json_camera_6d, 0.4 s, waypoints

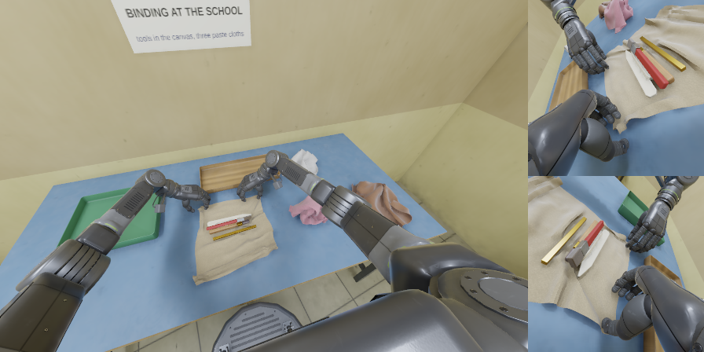R -56 96 801, -3 69 72, -98 11 -15, 47, tips 15 16 124, 21 77 125, 4 77 125, -13 78 122, -28 80 109. L -275 136 763, 1 68 73, -93 27 -24, 36, tips 15 -21 124, 21 -73 125, 4 -72 125, -13 -73 121, -28 -75 109. Base. Camera 664, 0 -69 -73
{"right": {"position": [-0.056, 0.096, 0.801], "rotation": [0.185, 0.717, -0.672, -0.982, 0.111, -0.152], "gripper": 0.047, "thumb": [0.015, 0.016, 0.124], "index": [0.021, 0.077, 0.125], "middle": [0.004, 0.077, 0.125], "ring": [-0.013, 0.078, 0.122], "little": [-0.028, 0.080, 0.109]}, "left": {"position": [-0.275, 0.136, 0.763], "rotation": [0.360, 0.678, -0.641, -0.933, 0.271, -0.238], "gripper": 0.036, "thumb": [0.015, -0.021, 0.124], "index": [0.021, -0.073, 0.125], "middle": [0.004, -0.072, 0.125], "ring": [-0.013, -0.073, 0.121], "little": [-0.028, -0.075, 0.109]}, "base": [0.000, 0.000, 0.000]}

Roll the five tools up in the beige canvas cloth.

{"right": {"position": [-0.059, 0.099, 0.801], "rotation": [0.185, 0.717, -0.672, -0.982, 0.110, -0.153], "gripper": 0.035, "thumb": [0.015, 0.021, 0.124], "index": [0.021, 0.070, 0.125], "middle": [0.004, 0.070, 0.125], "ring": [-0.013, 0.070, 0.122], "little": [-0.028, 0.074, 0.109]}, "left": {"position": [-0.273, 0.136, 0.764], "rotation": [0.360, 0.678, -0.640, -0.933, 0.271, -0.238], "gripper": 0.022, "thumb": [0.015, -0.029, 0.124], "index": [0.021, -0.065, 0.125], "middle": [0.004, -0.064, 0.126], "ring": [-0.013, -0.064, 0.122], "little": [-0.028, -0.066, 0.109]}, "base": [0.000, 0.000, 0.000]}
